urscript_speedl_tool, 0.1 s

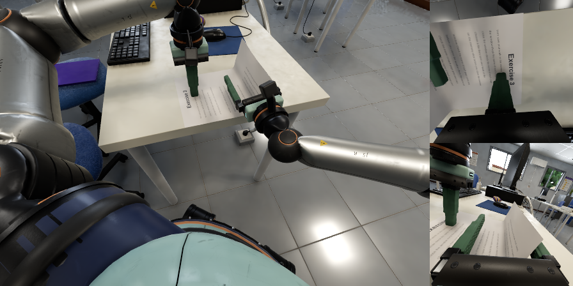R 74 277 401, -28 0 96, 95 -18 27, 75. L -60 330 401, -1 100 2, -97 0 -26, 0. Camera 1083, 0 83 56, 100 0 0

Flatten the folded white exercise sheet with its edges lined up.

speedl(in_tool([0.000, 0.000, 0.000, 0.00, 0.00, 0.00]), a=5) # right
rq_move(17) # right
speedl(in_tool([0.000, 0.000, 0.000, 0.00, 0.00, 0.00]), a=5) # left
rq_move(254) # left
